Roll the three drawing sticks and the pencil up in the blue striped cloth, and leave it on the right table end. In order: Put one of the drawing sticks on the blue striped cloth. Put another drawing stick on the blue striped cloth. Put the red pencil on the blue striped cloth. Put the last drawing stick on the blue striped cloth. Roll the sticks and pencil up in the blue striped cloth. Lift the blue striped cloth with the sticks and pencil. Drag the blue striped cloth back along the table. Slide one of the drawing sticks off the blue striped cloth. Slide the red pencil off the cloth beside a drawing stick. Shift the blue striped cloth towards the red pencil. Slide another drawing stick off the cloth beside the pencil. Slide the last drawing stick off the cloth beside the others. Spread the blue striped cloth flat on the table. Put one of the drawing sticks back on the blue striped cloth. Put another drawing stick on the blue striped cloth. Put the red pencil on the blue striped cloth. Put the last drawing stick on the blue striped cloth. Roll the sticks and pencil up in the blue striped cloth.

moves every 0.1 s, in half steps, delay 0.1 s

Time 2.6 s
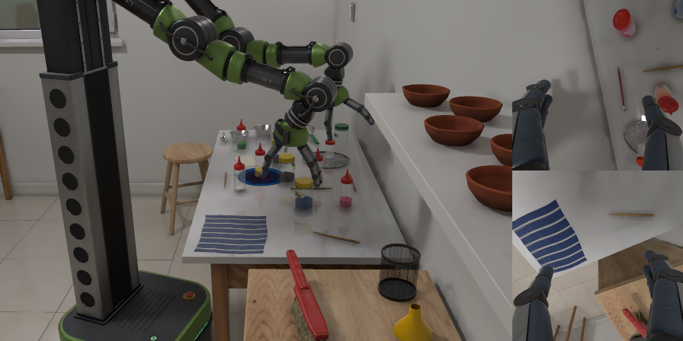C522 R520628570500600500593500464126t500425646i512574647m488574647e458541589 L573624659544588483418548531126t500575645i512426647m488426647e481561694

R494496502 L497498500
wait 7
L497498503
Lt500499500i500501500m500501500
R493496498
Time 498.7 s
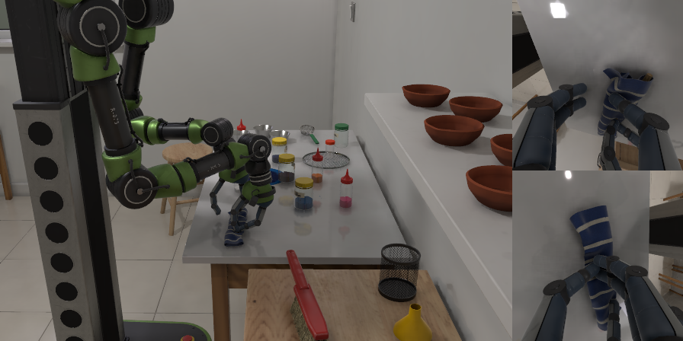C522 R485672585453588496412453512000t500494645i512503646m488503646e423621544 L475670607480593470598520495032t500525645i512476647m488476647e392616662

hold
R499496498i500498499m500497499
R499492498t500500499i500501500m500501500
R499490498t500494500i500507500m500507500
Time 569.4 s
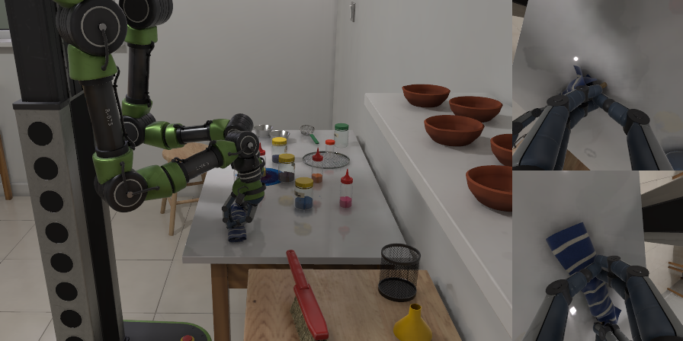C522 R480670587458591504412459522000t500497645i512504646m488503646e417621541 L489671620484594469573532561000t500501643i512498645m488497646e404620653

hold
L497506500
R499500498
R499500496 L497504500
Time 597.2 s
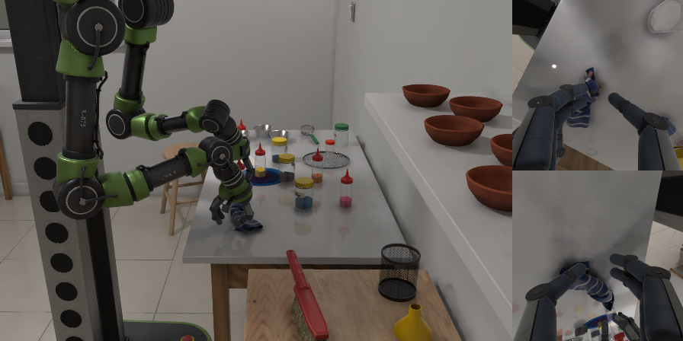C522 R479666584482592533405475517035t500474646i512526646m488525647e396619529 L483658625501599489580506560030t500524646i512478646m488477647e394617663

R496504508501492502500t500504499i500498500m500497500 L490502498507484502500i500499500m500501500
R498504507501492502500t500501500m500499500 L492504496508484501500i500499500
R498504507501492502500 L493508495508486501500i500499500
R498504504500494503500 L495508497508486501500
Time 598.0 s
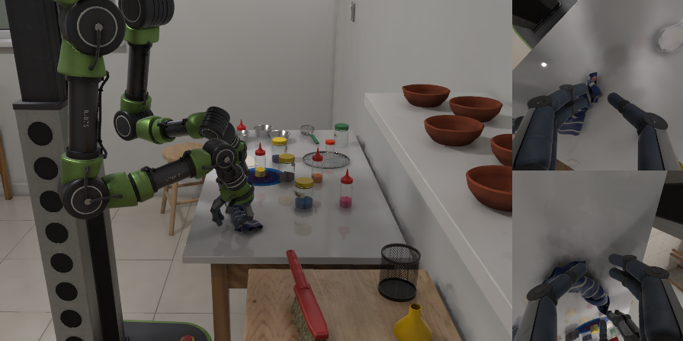C522 R478668586477592533404472509031t500475646i512524646m488524646e398620530 L481661624500600499569501573028t500523645i512477646m488478647e400618663

L497516500503496500500i500501500
R498504501 L499516498
R498504501500498500500 L499514498
R498504501 L499512498
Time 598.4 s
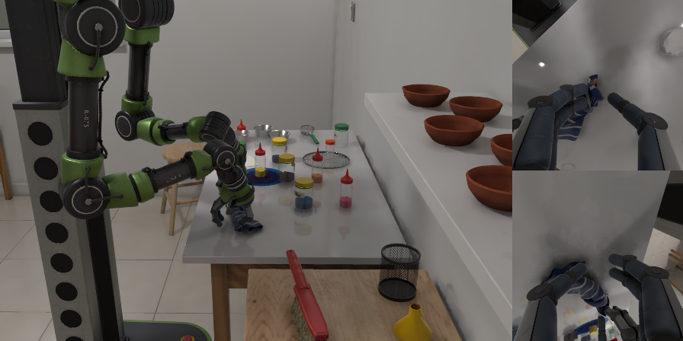C522 R478669587476591533404472508031t500475646i512524646m488524646e398620531 L481663624500600500567500574028t500523645i512478646m488478647e401618663

L499510498
R498502501 L499508498m500499500
hold
hold
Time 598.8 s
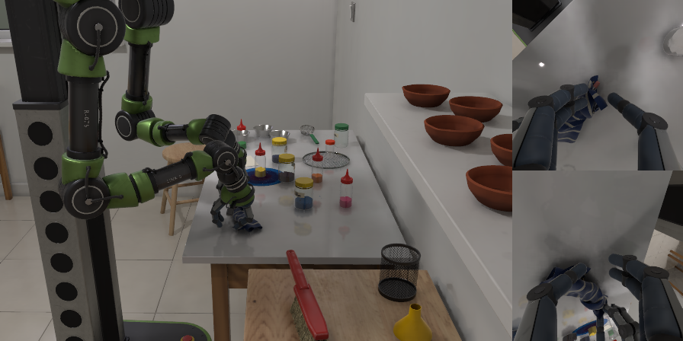C522 R478670587475591533404472507031t500475646i512524646m488524646e398620531 L481665623500600500567500574028t500523645i512478646m488478647e401618663

R499500498 L498500501
hold
hold
Lt500496500i500503501m500504500
L501498502t500498499i500501500m500502499
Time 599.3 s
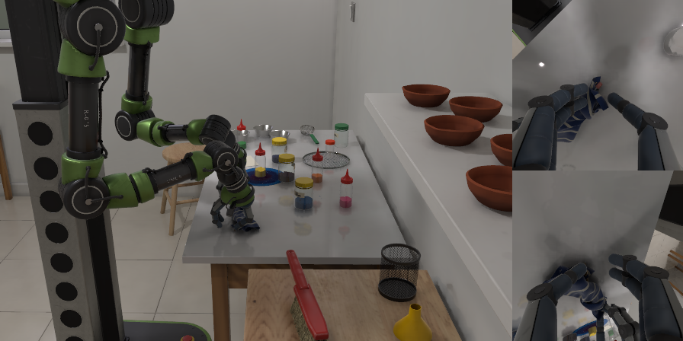C522 R478670587476591533404472508031t500475646i512524646m488524646e398620531 L481666624500600500567500574028t500523645i512478646m488478647e401618663

L503498503t500494498i500504499m500506498
L504498505t500496500i500505500m500505500
Lm500503501
Lt500498501m500502501
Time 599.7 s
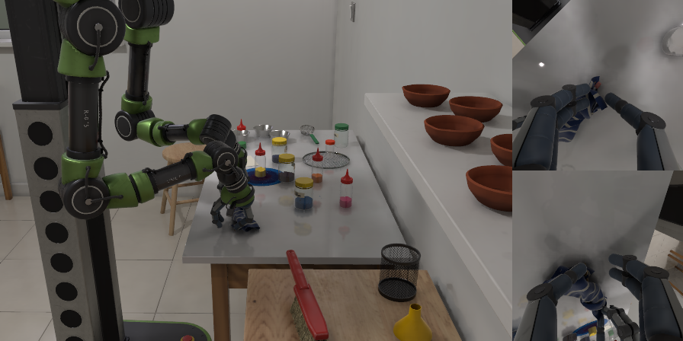C522 R478670587476591533404472508031t500475646i512524646m488524646e398620531 L481665624500600500567500574019t500518644i512482646m488483646e401618663

Lt500497499i500503499m500502499
Lt500498500i500503500m500503500
L497500500t500499500i500501500m500501500
Lt500496499i500504499m500504499
Lt500501500i500501500m500501500
Lt500496499i500504499m500504499
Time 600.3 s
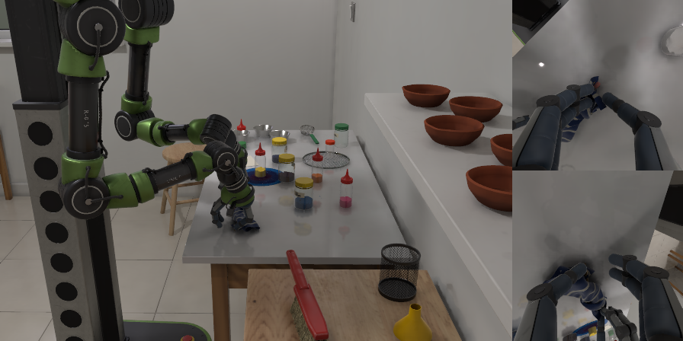C522 R478670587476591533404472508031t500475646i512524646m488524646e398620531 L481665624500600500567500574010t500514644i512487646m488487646e401618663

Lt500493497i500506498m500506498
Lt500489496i500508497m500508497
Li500507497m500507497
Lt500495498
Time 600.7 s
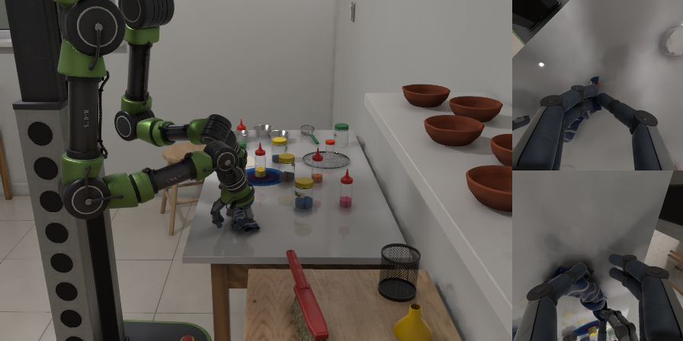C522 R478670587476591533404472508031t500475646i512524646m488524646e398620531 L481666624500600500567500574000t500506641i512494644m488493644e401618663

Lt500497499i500503499m500504499
Lt500497499
Li500503500
Lt500496499m500504499
hold
Li500503499m500505499
Lt500495498
Li500504499m500506498
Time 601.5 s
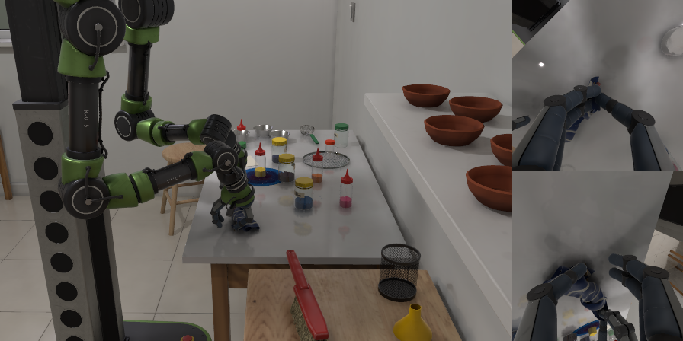C522 R478670587476591533404472508031t500475646i512524646m488524646e398620531 L481666624500600500567500574000t500505642i512496644m488494645e401618663

hold
hold
Li500504498
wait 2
R501498502
R504498505
R506498508
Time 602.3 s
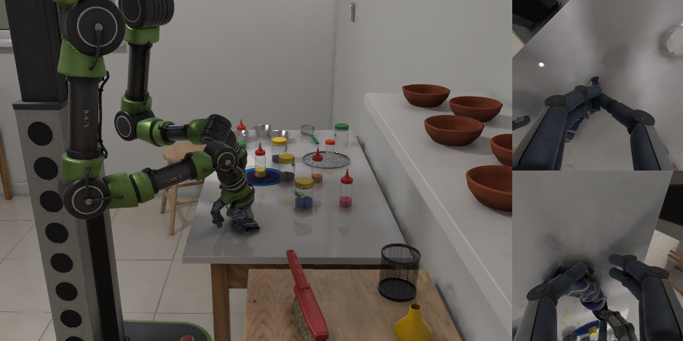C522 R478670587476591533404472508031t500475646i512524646m488524646e398620531 L481666624500600500567500574000t500505642i512497644m488494645e401618663

R506500508
R504500507
R502502506
R501506504
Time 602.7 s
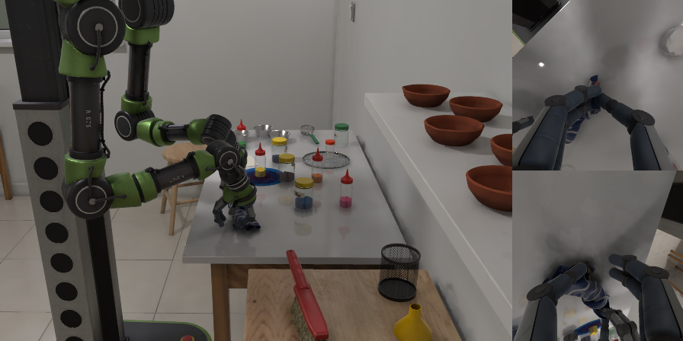C522 R479670588476591533404472508031t500475646i512524646m488524646e400620531 L481666624500600500567500574000t500505642i512497644m488494645e401618663

R500508503
R500510503
R500510503 Lm500506498
hold
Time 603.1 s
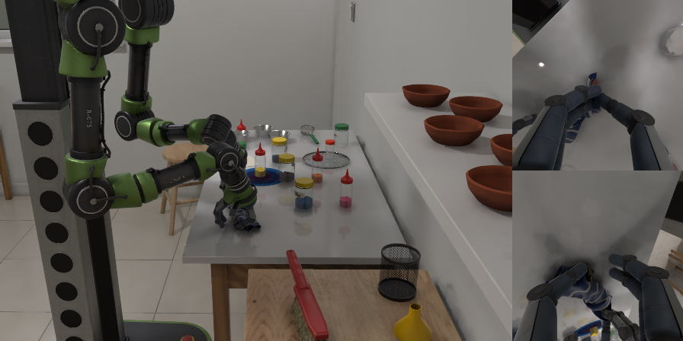C522 R480671589476591533404472508031t500476645i512524646m488524646e400620531 L481665624500600500567500574000t500505642i512497644m488494645e401618663

R497498500
Rt500497501 Lt500494498
hold
Rt500497500
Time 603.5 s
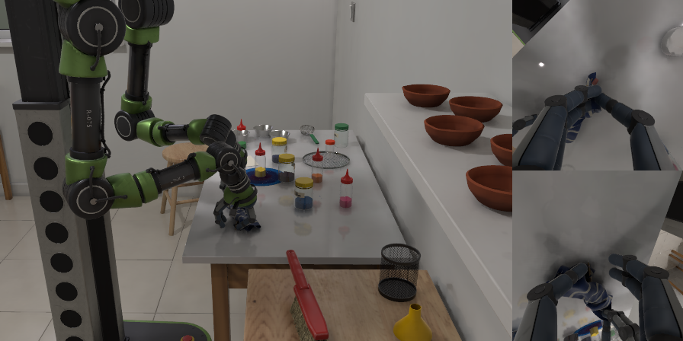C522 R480671589476591533404472508031t500476645i512524646m488524646e401620531 L481666624500600500567500574000t500505642i512497644m488494645e401618663

Li500504498m500507497
hold
hold
Rt500499501
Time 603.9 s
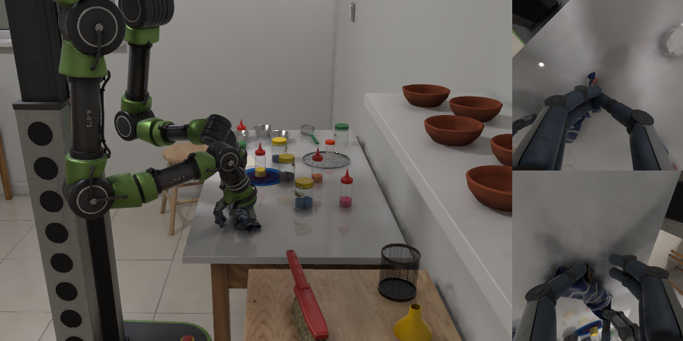C522 R480671589476591533404472508032t500475645i512524646m488524646e401620531 L481665624500600500567500574000t500504642i512497644m488494645e401618663

hold
hold
hold
hold
hold
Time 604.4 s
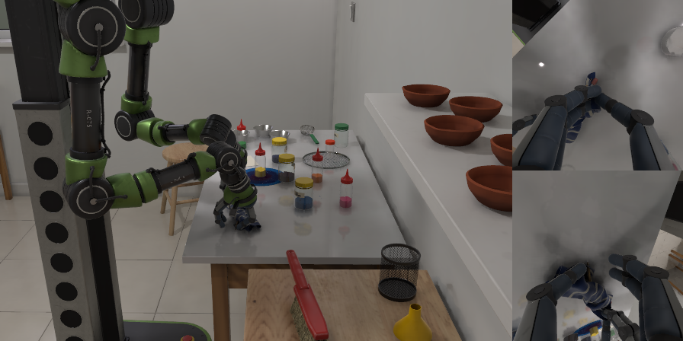C522 R480671589476591533404472508032t500475646i512524646m488524646e401620531 L481665624500600500567500574000t500504642i512497644m488494645e401618663

hold
hold
hold
Rt500499500
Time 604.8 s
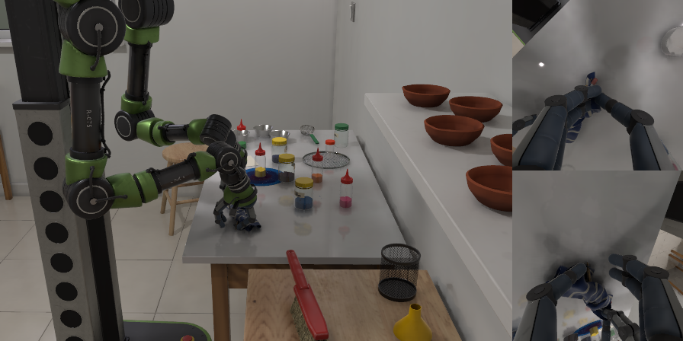C522 R480671589476591533404472508032t500475646i512524646m488524646e401620531 L481666624500600500567500574000t500504642i512497644m488494645e401618663

hold
hold
hold
hold
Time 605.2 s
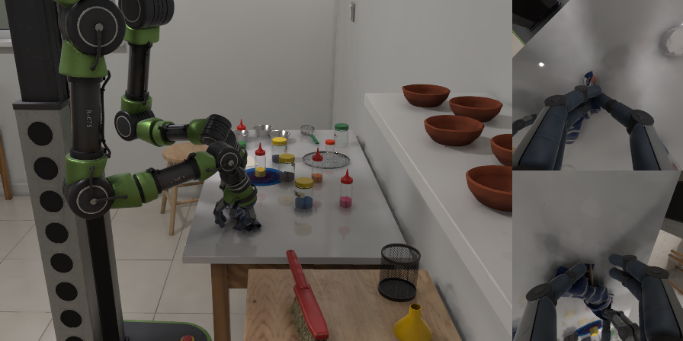C522 R480671589476591533404472508032t500475646i512524646m488524646e401620531 L481666624500600500567500574000t500504642i512497644m488494645e401618663

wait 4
Rt500500501
Rt500500501
Rt500500501
Rt500500499
hold
hold
hold
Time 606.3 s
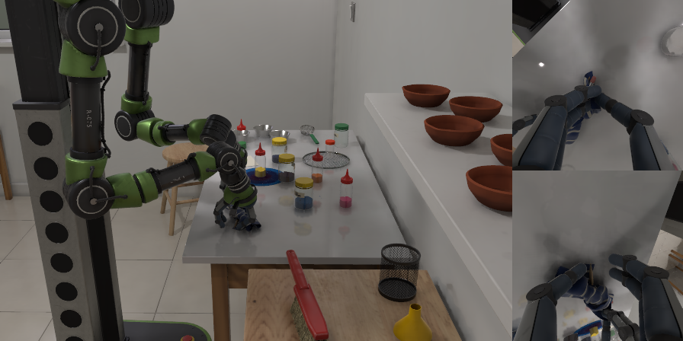C522 R480671589476591533404472508032t500475645i512524646m488524646e401620531 L481666624500600500567500574000t500504642i512497644m488494645e401618663

hold
hold
hold
Rt500499501
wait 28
Rt500498500
hold
hold
hold
Rt500499500
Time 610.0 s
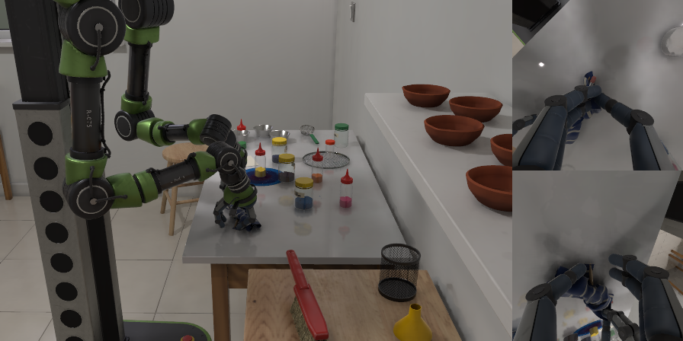C522 R480671589476591533404472508032t500475645i512524646m488524646e401620531 L481665624500600500567500574000t500504642i512497644m488494645e401618663

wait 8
R497502500
hold
Rt500500501
hold
hold
hold
hold
hold
Rt500499500
hold
hold
L500498500
L501494502
L503492503500498500500
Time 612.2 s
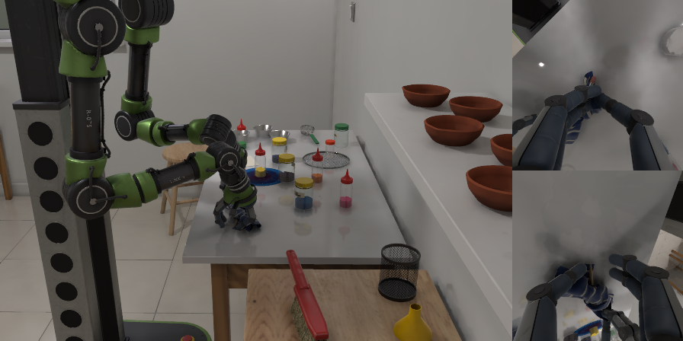C522 R480671589476591533404472508032t500475645i512524646m488524646e400620531 L481665624500600500567500574000t500504642i512497644m488494645e401618663

L504490505
L504488505500498500500
L505488503500498500500
L507488505500496500500
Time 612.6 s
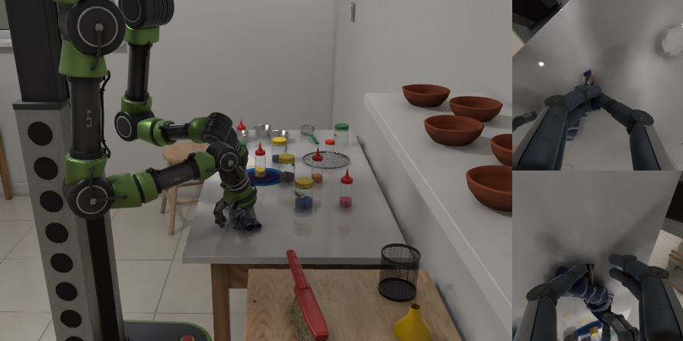C522 R480671589476591533404472508032t500475645i512524646m488524646e400620531 L482664625500600500566500575000t500504642i512497644m488494645e401618662

L507488505
L507486505
L507486505500498500500
L507488505
